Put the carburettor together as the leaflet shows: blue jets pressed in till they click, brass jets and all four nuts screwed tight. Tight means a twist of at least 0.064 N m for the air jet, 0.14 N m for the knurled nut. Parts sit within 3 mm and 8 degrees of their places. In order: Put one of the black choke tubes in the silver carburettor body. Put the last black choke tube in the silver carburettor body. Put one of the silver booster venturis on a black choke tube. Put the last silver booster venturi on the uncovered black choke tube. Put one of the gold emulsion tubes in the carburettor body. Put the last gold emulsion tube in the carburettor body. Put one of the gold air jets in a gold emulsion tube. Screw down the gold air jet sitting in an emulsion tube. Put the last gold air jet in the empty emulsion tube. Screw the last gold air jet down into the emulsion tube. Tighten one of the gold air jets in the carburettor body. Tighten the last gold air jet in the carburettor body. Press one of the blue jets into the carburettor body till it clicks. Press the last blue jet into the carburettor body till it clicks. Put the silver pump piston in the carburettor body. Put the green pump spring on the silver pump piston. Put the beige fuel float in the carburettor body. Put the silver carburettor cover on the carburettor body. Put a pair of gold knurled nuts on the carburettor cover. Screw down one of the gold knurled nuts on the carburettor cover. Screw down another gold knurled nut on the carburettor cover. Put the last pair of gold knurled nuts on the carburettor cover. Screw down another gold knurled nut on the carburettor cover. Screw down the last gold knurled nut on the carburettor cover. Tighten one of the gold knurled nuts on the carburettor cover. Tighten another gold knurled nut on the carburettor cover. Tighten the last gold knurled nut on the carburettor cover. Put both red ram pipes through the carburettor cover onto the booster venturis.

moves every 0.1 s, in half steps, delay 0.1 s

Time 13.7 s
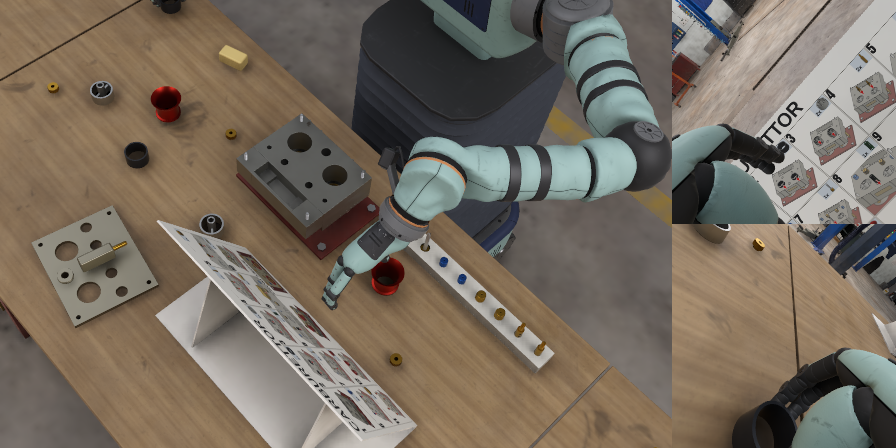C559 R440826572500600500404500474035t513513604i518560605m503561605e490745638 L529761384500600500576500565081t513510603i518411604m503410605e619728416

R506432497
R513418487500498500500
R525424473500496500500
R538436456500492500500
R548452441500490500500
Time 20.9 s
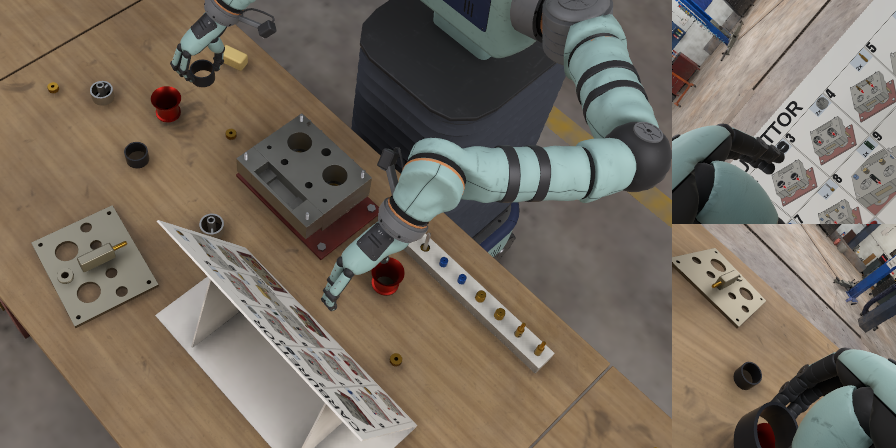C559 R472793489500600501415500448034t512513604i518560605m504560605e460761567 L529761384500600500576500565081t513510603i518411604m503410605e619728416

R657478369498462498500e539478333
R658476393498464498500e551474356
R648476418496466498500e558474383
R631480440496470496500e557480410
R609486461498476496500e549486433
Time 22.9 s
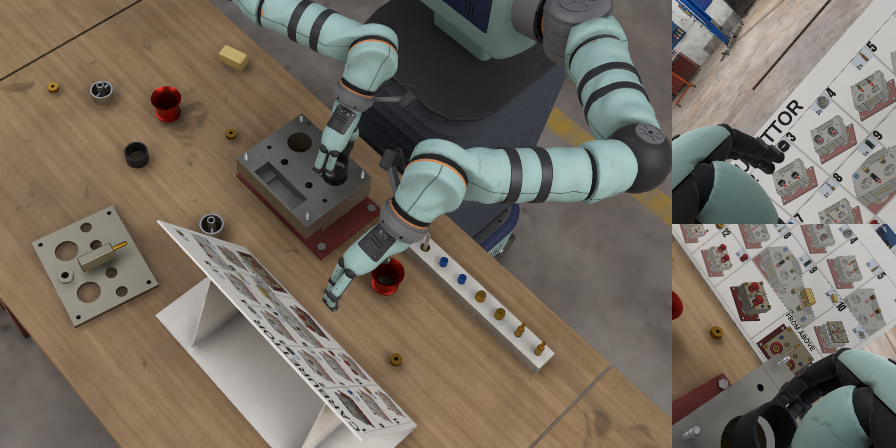C559 R523801456500600500443500418034t513513604i518560605m504560605e480760524 L530761384499600500576500565081t513510603i518411604m503410605e619728416

R500510502
R500504502
hold
hold
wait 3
R502500502
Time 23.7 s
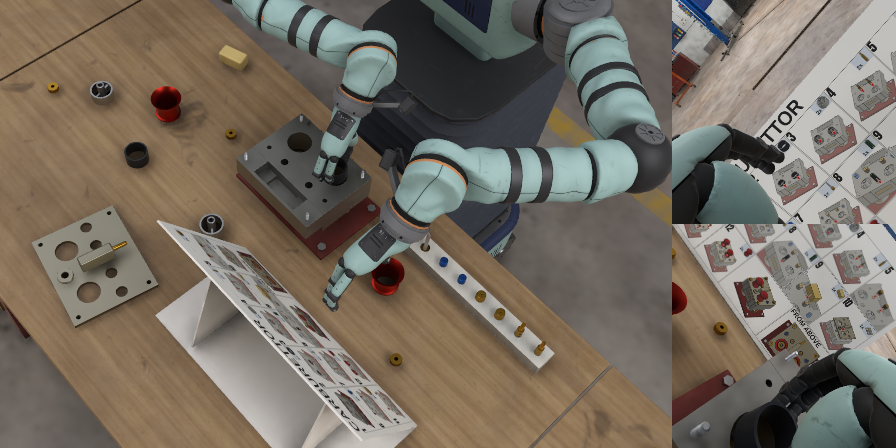C559 R523802456500600500443500418034t513513604i518560605m504560605e480762524 L530761384499600500576500565081t513510603i518411604m503410605e619728416

R502502502
R502504502
R502504502
R502502504
R500502504
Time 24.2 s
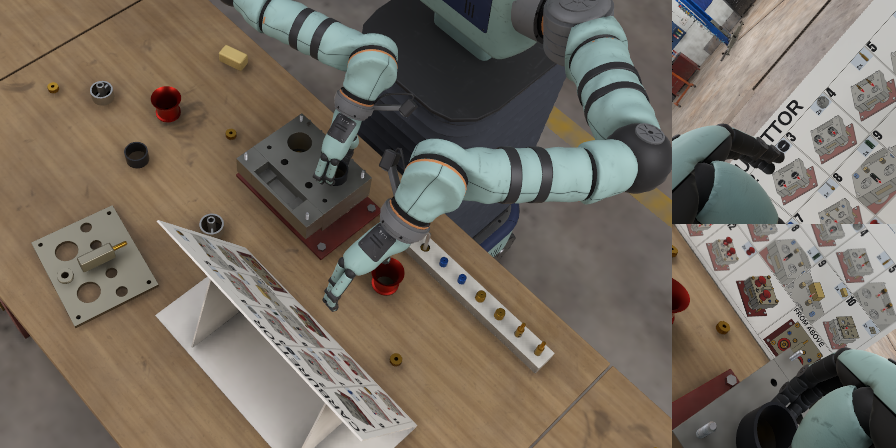C559 R524804456500600500443500418034t513513604i518560605m504560605e481763524 L530761384499600500576500565081t513510603i518411604m503410605e619728416

R500504502
R500504502
hold
R498498502
R498498502
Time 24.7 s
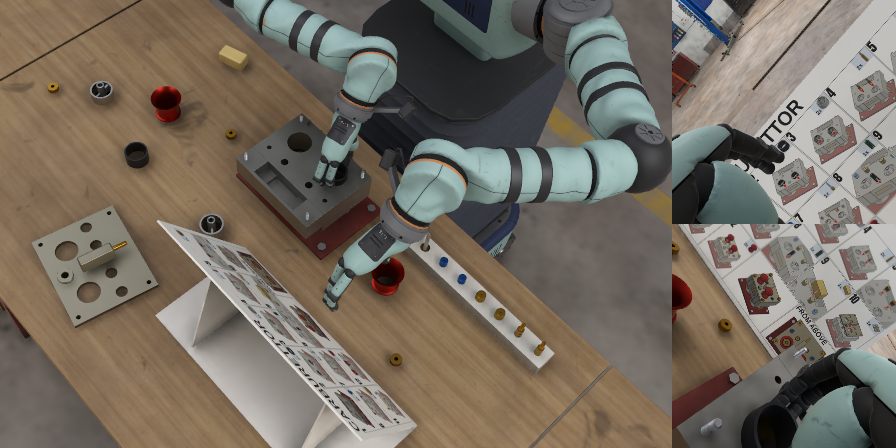C559 R524806456500600500443500418034t513513604i518560605m504560605e481764524 L530761384499600500576500565081t513510603i518411604m503410605e619728416

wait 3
Rt500507499i500496499m500498499
Rt499500500i500499500m500499500
Rt500499500i500501500m500501500
Rt500498500i500502500m500502500
Rt500498500i500503500m500503500
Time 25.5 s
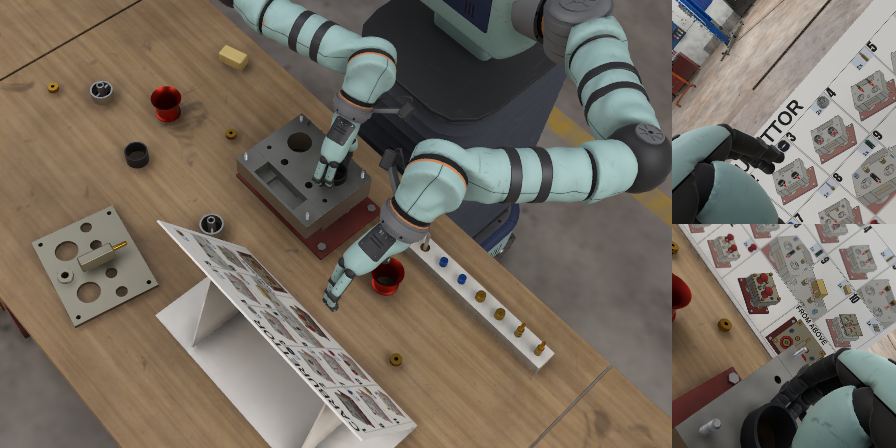C559 R524806456500600500443500418037t512511604i518561605m503561605e481764524 L530761384499600500576500565081t513510603i518411604m503410605e619728416

Rt500498500i500503500m500503500
Rt500493500i500509500m500510500
Rt500493500i500511500m500511500
Rt500495500
Ri500505500m500505500
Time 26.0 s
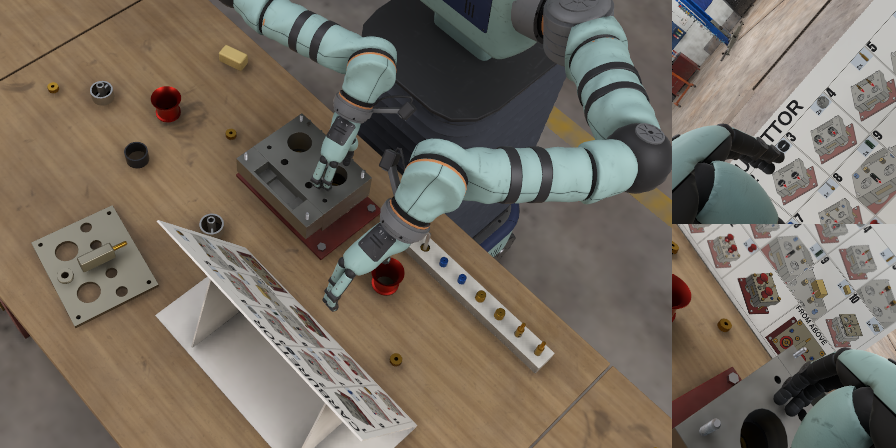C559 R524806456500600500443500418054t512505605i518571605m503572605e481764524 L530761384499600500576500565081t513510603i518411604m503410605e619728416

hold
Ri500501500
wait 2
R500484504
R496468504
R486448505
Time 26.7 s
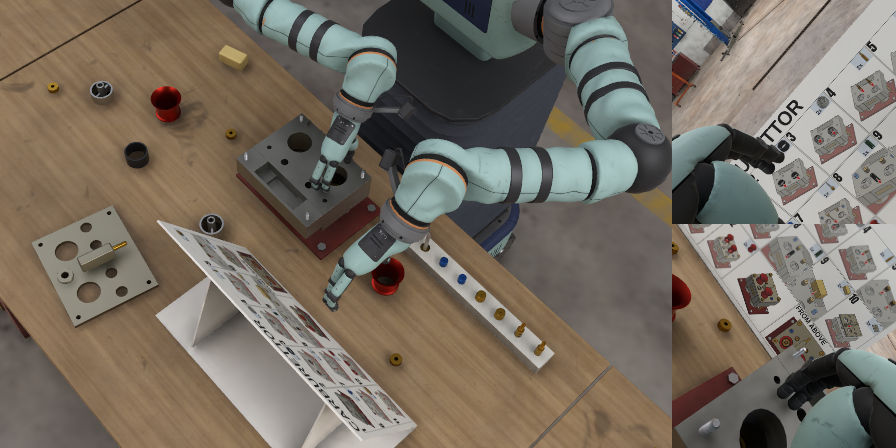C559 R523804456500600500443500418058t512504604i518574605m503575605e480762524 L530761384500600500576500565081t513510603i518411604m503410605e619728416

R473436507500502500500
R447454514500506500500e473482527
R428482520500508500500
R416498523500508500500
R412500525500510500500
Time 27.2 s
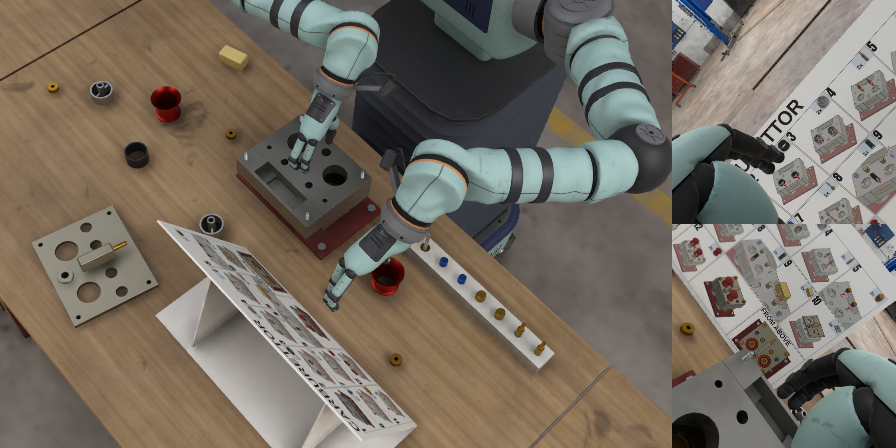C559 R510794459500600500439500420058t512504604i518574605m503575605e472758533 L530761384499600500576500565081t513510603i518411604m503410605e619728416

R414500523500510500500
R413500519500508502500
R413502519500508502500
R414502521500510500500
R416500525500510500500
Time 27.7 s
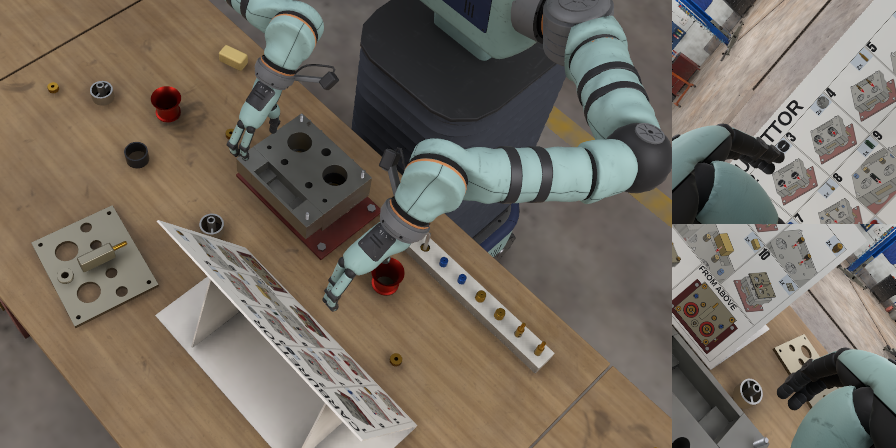C559 R486795464500600500433500426058t512504604i518574605m503575605e465759548 L530761384499600500576500565081t513510603i518411604m503410605e619728416

R417500529500508500500
R414500525500508500500
R414500521500508502500
R415502519500510502500
R415506519498510500500
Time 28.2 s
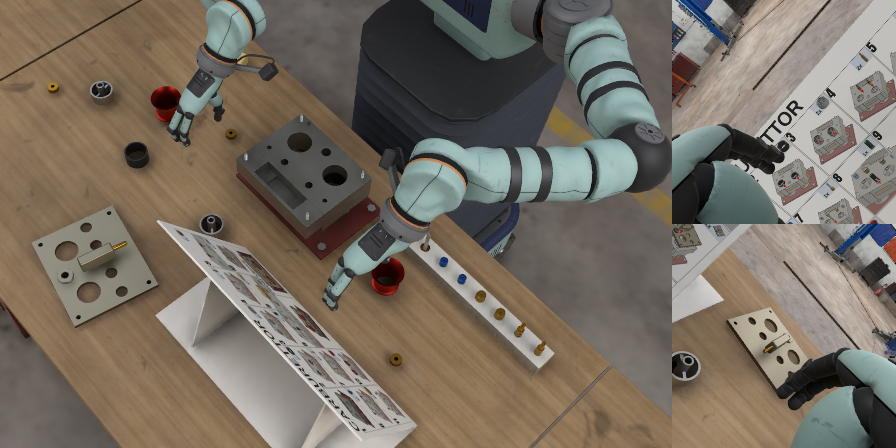C559 R462796470500600501427501431058t512504604i518574605m503575605e461759559 L529761384499600500576500565081t513510603i518411604m503410605e619728416

R420520520498508500500
R426536524500506502500
R436550521
R447560516
R459560514
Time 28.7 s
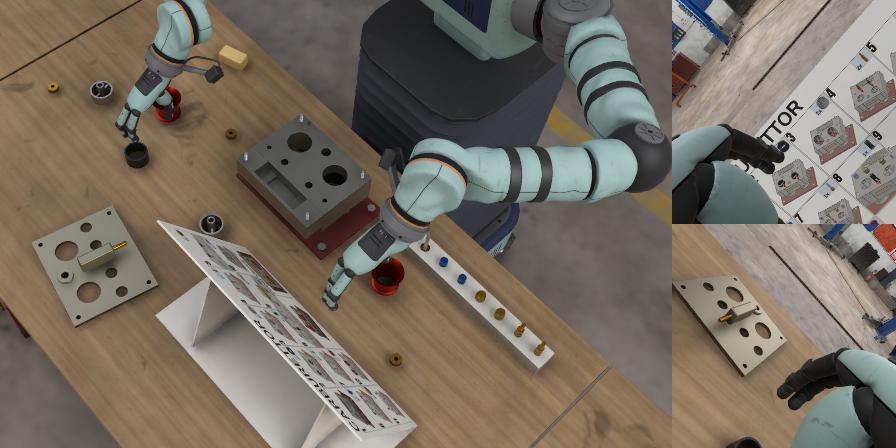C559 R442806475500600501424501435058t512504604i518574605m503575605e461765565 L529761384500600500576500565081t513510603i518411604m503410605e619728416

R467552513
R477536510
R487522507
hold
R500500502
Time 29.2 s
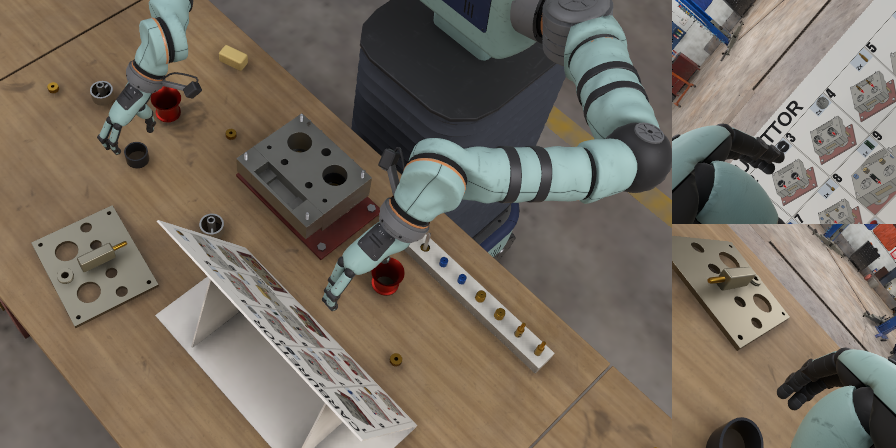C559 R434817478500600501424500436058t512504604i518574605m503575605e462769567 L529761384500600500576500565081t513510603i518411604m503410605e619728416

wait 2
R502496502
hold
R502496502
R502496500
hold
R502496502
hold
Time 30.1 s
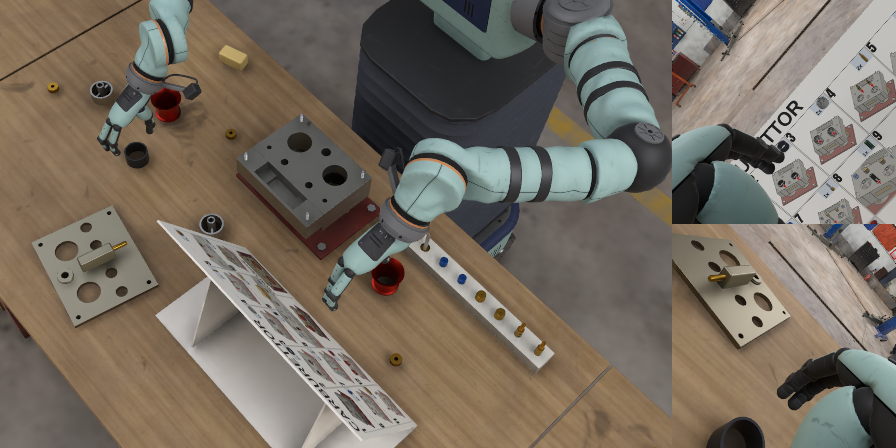C559 R435817478500600500424500435058t512504604i518574605m503575605e462769567 L529761384500600500576500565081t513510603i518411604m503410605e619728416

hold
R504520504
R504542504
R502544502
R502536502
R504518502
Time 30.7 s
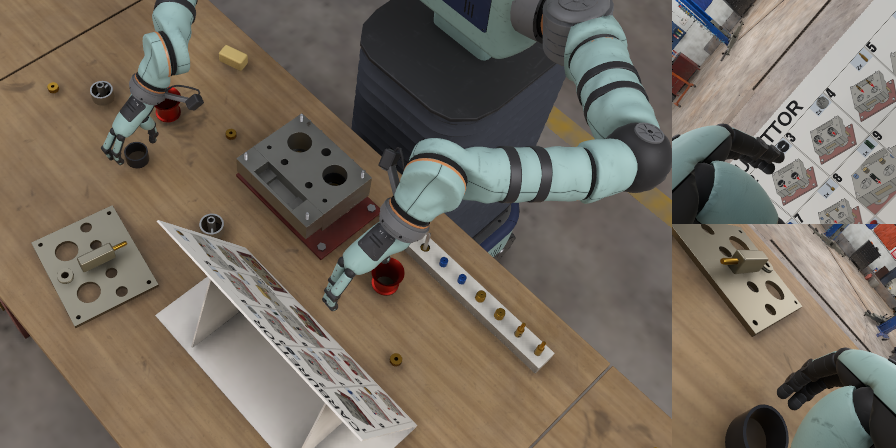C559 R435826478500600500424500435058t512504604i518574605m503575605e464774566 L529761384500600500576500565081t513510603i518411604m503410605e619728416

R502504502
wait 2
Rt500503500i500496500m500497500
Rt500505500i500494500m500495500
Rt500505500i500494500m500495500
Rt500505500i500494500m500495500
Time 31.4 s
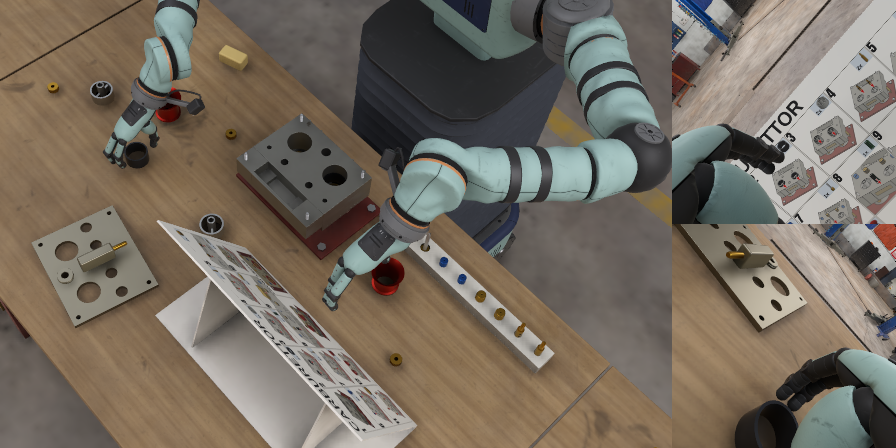C559 R435827478500600500424500435051t513507604i518570605m503572605e464774566 L529761384500600500576500565081t513510603i518411604m503410605e619728416

Rt500505500i500495500m500495500
Ri500495500m500495500
Rt500504500i500495500m500495500
Rt500504500m500495500
Rt500504500i500496500m500495500
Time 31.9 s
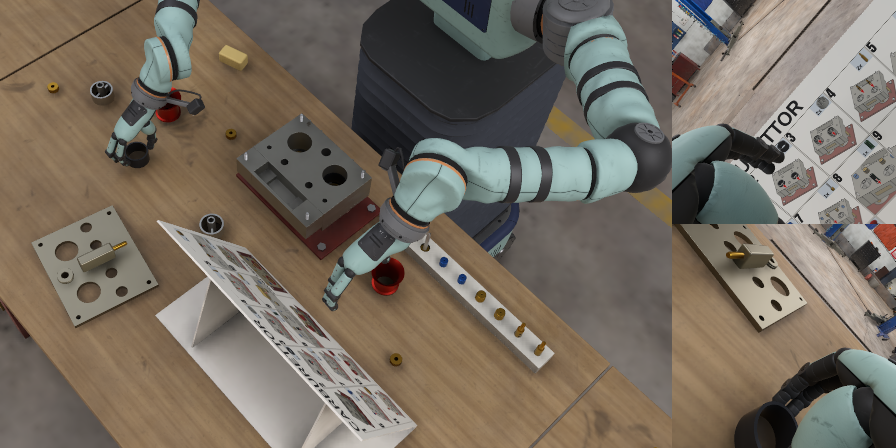C559 R435827478500600500424500435039t513512605i518563605m503564605e464774566 L529761384500600500576500565081t513510603i518411604m503410605e619728416

Rt500499500i500501500m500495500
Rt500504500i500499500m500499500
Rt501510499i500496499m500499499
Rt501516498i500492499m500497499
Rt501512498i500494499
